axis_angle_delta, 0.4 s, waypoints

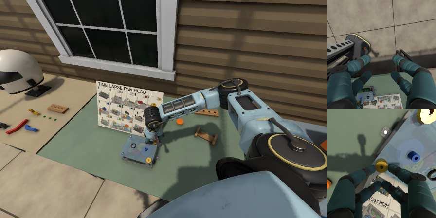R 418 -150 87, 12 -2 -99, 14 99 0, 20, tips 17 -18 131, 19 19 131, -19 7 129, -19 -7 129. L 236 472 371, 0 0 -100, 82 57 0, 40, tips 19 28 131, 19 -28 131, -19 -28 131, -19 27 131. Base. Head -30 48. Camera 122 -39 675, 58 -33 -74, -50 -87 0

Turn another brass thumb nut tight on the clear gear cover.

right position: -0.1 0.0 0.0; rotation: -0.44 -0.90 0.01 0.1; gripper: 3.2; thumb: 0.1 -0.5 0.0; index: 0.0 0.4 0.0; middle: 0.0 1.4 0.2; ring: 0.0 -1.3 0.2
left position: 0.0 0.0 0.0; rotation: -0.32 0.95 0.05 0.1; gripper: 4.0; thumb: 0.0 0.0 0.0; index: 0.0 0.0 0.0; middle: 0.0 0.0 0.0; ring: 0.0 0.1 0.0
base: 0.0 0.0 0.0
